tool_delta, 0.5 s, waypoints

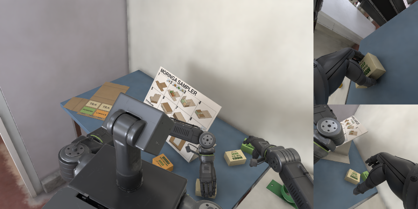R 386 723 632, -8 95 30, -3 -30 95, 79, tips 12 -6 104, 18 86 105, 3 85 105, -10 86 102, -24 85 88. L 232 886 583, 18 98 -10, 17 7 98, 58, tips 13 -4 104, 18 -75 106, 3 -75 105, -11 -74 102, -23 -77 91. Base. Camera 1709, 2 62 79, 100 -4 0

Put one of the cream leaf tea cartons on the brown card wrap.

R499500500500500499501t500500500m500500500r500500500l500500500 L500500500500500500483t500490500i500505500m500500500r500502500l500501500 B500500500
